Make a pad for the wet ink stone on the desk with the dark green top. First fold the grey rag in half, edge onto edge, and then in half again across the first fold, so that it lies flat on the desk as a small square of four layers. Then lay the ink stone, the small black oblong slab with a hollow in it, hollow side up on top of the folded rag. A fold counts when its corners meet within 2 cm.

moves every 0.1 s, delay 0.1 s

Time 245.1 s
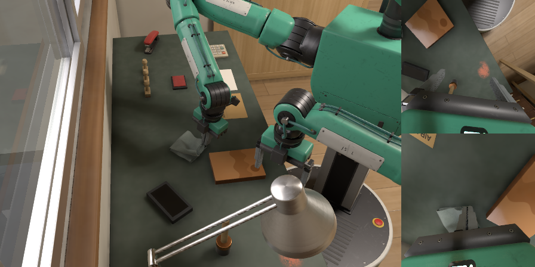C543 R506729480489599511572515433002e487630551 L551685405500600500581500441110e629640357

R501506501500499500500
R501503500
hold
hold
hold
R501500498500501500500
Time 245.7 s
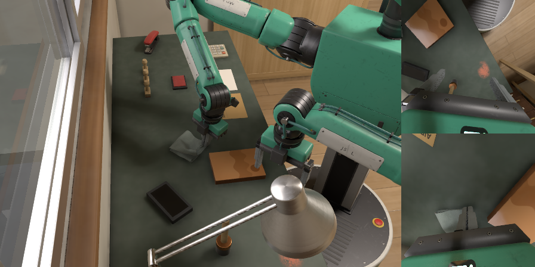C543 R506731480489599511573515434002e486630551 L551685405500600500581500441110e629640357

R501501497500502500500
R502501497500502500500
R503500497500501501511
R504499498
R504498498
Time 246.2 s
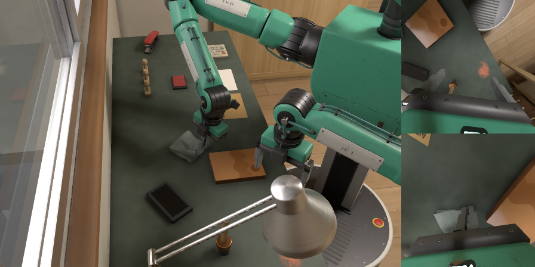C543 R507732479488599511571516432013e485628546 L551685405500600500581500441110e629640357

R502496499
R501493500500501500500
R501489501499506499500
R501486500499512499500e502505512
R500487500498521499500e502506513
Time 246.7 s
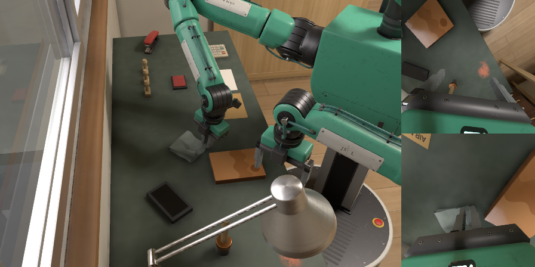C543 R507729478489599511569515429013e486628548 L551685405500600500581500441110e629640357

R499488500497530498500e504507512
R499489500497534498500e504509514
R498490500497534499500
R495492500497533499500
R493494499496534500500
